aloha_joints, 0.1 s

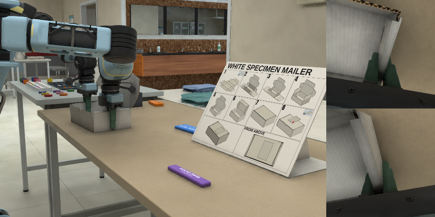R joints 110 25 -106 100 83 -73 76, 468 -91 23, 0 0 -100, 0 -100 0, 9. L joints 128 28 -125 105 -86 59 -108, 469 144 42, 0 0 -100, 1 100 0, 9. Torso joints 422. Base. Camera -138 -1355 331, 54 82 -17, 83 -55 0
[2.231, 0.487, -2.190, 1.834, -1.501, 1.032, -1.881, 0.09, 1.929, 0.442, -1.848, 1.744, 1.444, -1.280, 1.334, 0.08, 0.422, 0.000, 0.000, 0.000]

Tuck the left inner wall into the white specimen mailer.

[2.203, 0.481, -2.196, 1.814, -1.514, 1.012, -1.886, 0.07, 1.923, 0.445, -1.849, 1.741, 1.444, -1.274, 1.328, 0.06, 0.422, 0.000, 0.000, 0.000]
